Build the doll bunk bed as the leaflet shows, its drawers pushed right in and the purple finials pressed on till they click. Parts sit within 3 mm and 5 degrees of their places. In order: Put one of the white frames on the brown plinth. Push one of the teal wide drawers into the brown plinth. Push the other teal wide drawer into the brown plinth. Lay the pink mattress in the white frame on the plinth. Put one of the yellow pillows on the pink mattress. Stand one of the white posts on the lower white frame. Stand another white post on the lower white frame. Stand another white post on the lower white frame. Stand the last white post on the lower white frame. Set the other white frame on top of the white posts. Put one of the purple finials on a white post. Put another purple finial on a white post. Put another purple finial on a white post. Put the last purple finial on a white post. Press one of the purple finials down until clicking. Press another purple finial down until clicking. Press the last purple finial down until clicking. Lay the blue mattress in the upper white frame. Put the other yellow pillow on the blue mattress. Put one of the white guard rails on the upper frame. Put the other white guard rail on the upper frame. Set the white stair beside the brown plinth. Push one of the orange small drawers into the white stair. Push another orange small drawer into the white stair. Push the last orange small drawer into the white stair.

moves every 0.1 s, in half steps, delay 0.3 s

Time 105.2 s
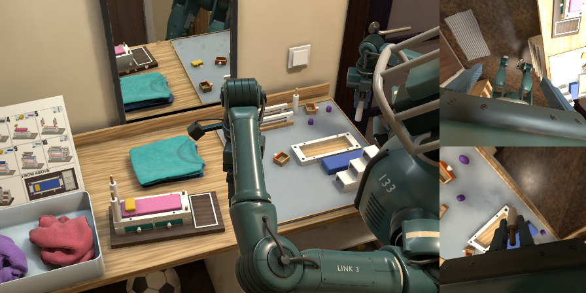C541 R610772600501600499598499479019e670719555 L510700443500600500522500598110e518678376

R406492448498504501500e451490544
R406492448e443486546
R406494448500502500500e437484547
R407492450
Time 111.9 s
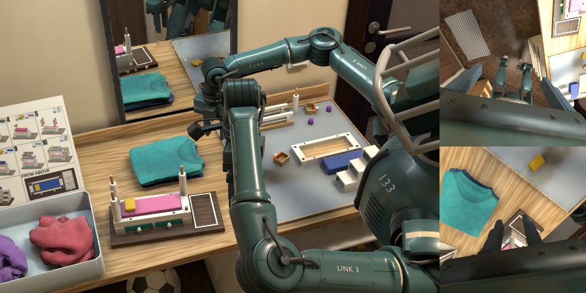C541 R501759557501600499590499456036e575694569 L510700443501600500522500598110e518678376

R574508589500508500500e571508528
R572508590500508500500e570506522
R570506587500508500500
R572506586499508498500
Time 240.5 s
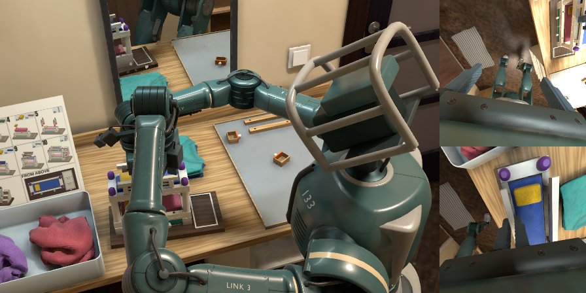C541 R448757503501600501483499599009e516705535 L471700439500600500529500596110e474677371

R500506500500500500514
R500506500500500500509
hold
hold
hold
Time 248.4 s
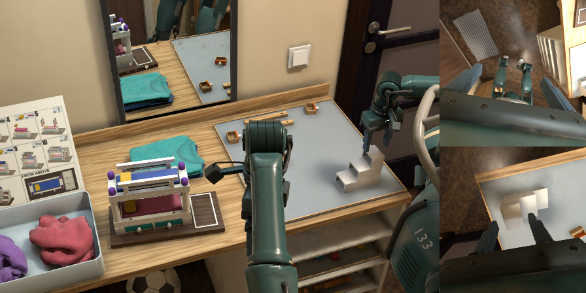C541 R615771551499600500406499467056e682701520 L518700413500600500528500596110e522677346

R502532499e496508505
R500528500
R500522500
R500514500
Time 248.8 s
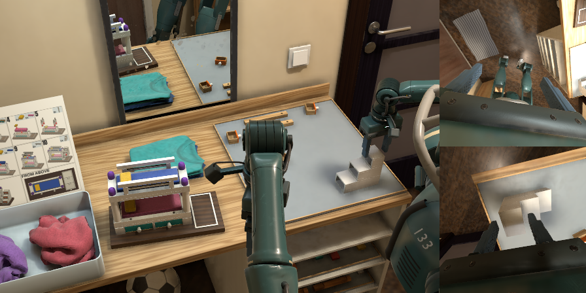C541 R615778550499600500406499467056e681702521 L518700413500600500528500596110e521677346

hold
hold
hold
R500500500500500500472
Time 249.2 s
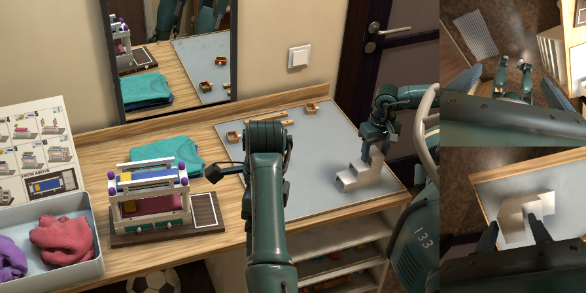C541 R615781550499600500406499467056e680702521 L518700413500600500528500596110e521677346

hold
hold
hold
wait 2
R500488500
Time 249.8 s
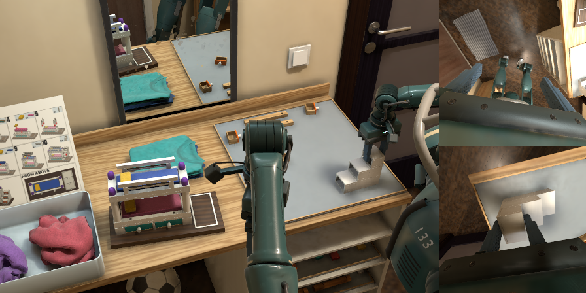C541 R615781550499600500406499467040e680702521 L518700413500600500528500596110e521677346

R500468500
R500454500
R500452500
R500464500e506504494
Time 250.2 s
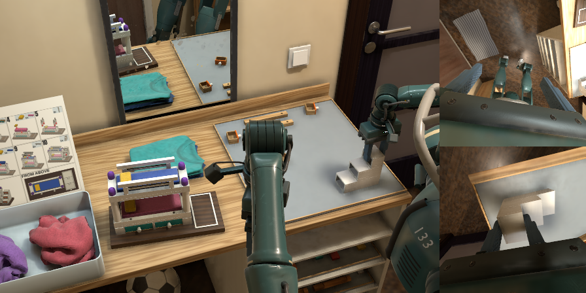C541 R615780550499600500406499467040e681702521 L518700413500600500528500596110e521677346

hold
hold
hold
hold
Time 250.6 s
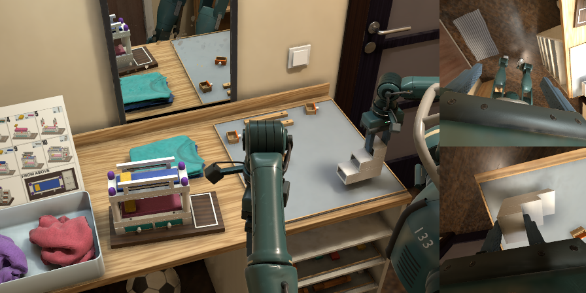C541 R615771550499600500406499467040e682701519 L518700413500600500528500596110e521677346

R479498491500492500500
R456498484500482500500
R432498474500474500500
R420498470500470500500
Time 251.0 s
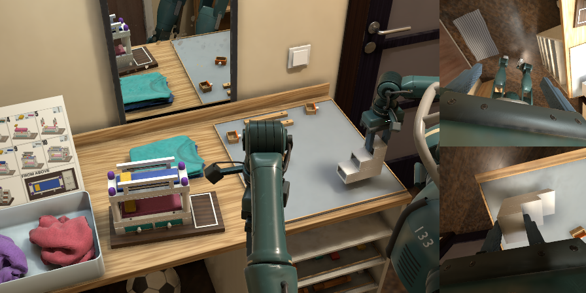C541 R615771550499600500406499467040e682702519 L518700413500600500528500596110e521677345

R414498466500468500500
R411500466498468501500
R408500465498466501500
R409500467501466502500
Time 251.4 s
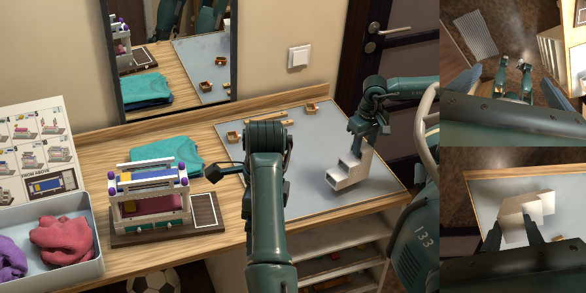C541 R600771545499600500414500449040e670702530 L518700413500600500528500596110e521677345

R414498466501468502500
R422498469500472500500
R439498475500476500500
R458498483499484503500
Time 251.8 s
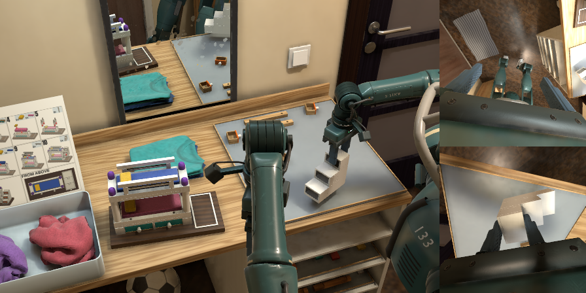C541 R581771537499600500430500429040e652703539 L518700413500600500528500596110e521677346

R479498491499492503500
hold
hold
hold
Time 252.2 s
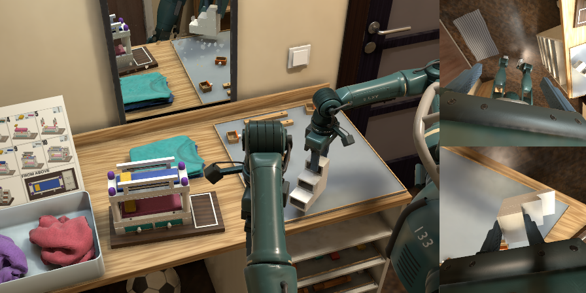C541 R569771532499600500441499419040e642704542 L518700413500600500528500596110e521677346

hold
hold
hold
R502500499
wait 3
B502498501
B506493506
